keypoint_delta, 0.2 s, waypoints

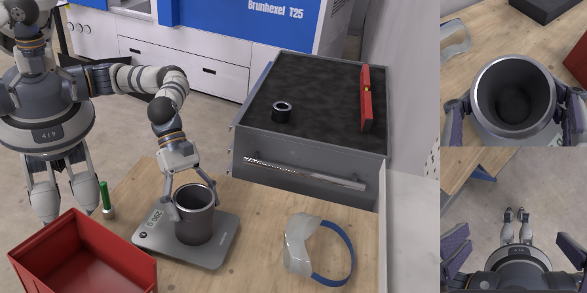R -429 488 854, 0 100 0, -90 0 -43, 120. L -36 601 598, 35 70 -62, -87 0 -49, 88. Camera 698, 2 58 81, 100 -3 0

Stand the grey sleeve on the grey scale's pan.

R500500500 L500501499478502489522502514
